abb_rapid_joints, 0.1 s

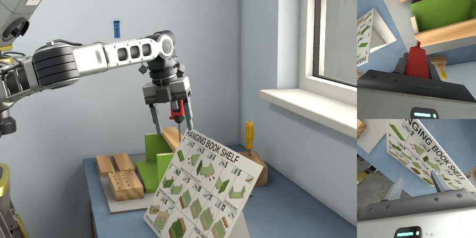R joints 121 60 -114 96 -80 84 -27, 480 -329 309, 18 0 -98, 85 -50 15, 72. L joints 94 2 -76 51 80 -94 16, 579 1 301, 16 -8 -98, 52 85 2, 42. Torso joints 443. Base. Camera 150 -1550 613, 26 94 -22, 96 -27 -3
T_ROB_R: MoveAbsJ [121.4,60.0,-113.7,96.0,-79.9,84.1,-26.6], vmax, fine, tool0;
T_ROB_R: g_MoveTo 71.8;
T_ROB_L: MoveAbsJ [93.5,2.2,-75.7,51.0,79.7,-93.8,16.4], vmax, fine, tool0;
T_ROB_L: g_MoveTo 41.8;
Set_torso [442.8];
Set_base [0.0,0.0,0.0];

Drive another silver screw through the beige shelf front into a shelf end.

T_ROB_R: MoveAbsJ [121.2,59.5,-113.7,95.2,-79.7,84.0,-26.9], vmax, fine, tool0;
T_ROB_L: MoveAbsJ [91.9,1.4,-76.3,49.1,80.1,-93.2,14.0], vmax, fine, tool0;
T_ROB_L: g_MoveTo 32.0;
Set_torso [441.8];
